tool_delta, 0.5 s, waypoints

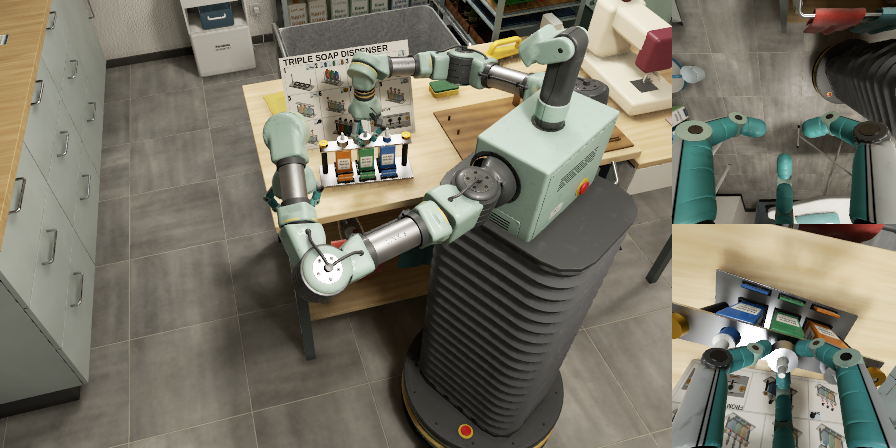R 40 1093 1348, 0 100 0, -99 0 12, 32, tips 0 -25 147, 20 11 146, -21 11 146. L -123 916 860, 0 100 0, 73 0 68, 44, tips 0 30 132, 26 -15 133, -26 -15 133. Base. Camera 1231, -3 74 67, 100 4 0

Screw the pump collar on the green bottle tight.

R499501500499500372512t500495500i505503501m495503500 L500500500500500500499t500500500i500500500m500500500 B500500500
